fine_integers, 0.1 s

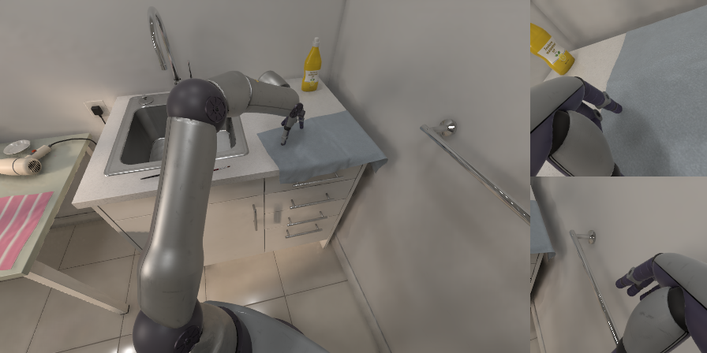R 395 -242 1225, 0 0 -100, 98 -20 0, 106, tips 16 -12 136, 28 115 137, 6 116 138, -18 116 134. L 680 249 932, 1 -1 -100, -99 10 -1, 67, tips 16 10 136, 28 -112 138, 6 -36 98, -11 -31 88. Head 27 49. Camera 40 35 1442, 59 30 -75, 45 -89 0
39538,-24245,122502,-24344,-19858,-4,10560,1641,-1207,13575,2838,11470,13733,550,11558,13784,-1762,11578,13387,67981,24867,93191,-21013,23309,-176,6716,1641,958,13634,2810,-11206,13820,550,-3610,9836,-1092,-3088,8778,4693,8483

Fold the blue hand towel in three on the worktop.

39543,-24245,122502,-24344,-19858,-3,10560,1640,-1205,13575,2838,11469,13733,550,11557,13784,-1762,11577,13388,67984,24870,93088,-21017,23311,-193,6732,1647,976,13629,2752,-11136,13826,550,-3618,9853,-1086,-3094,8794,4668,8486
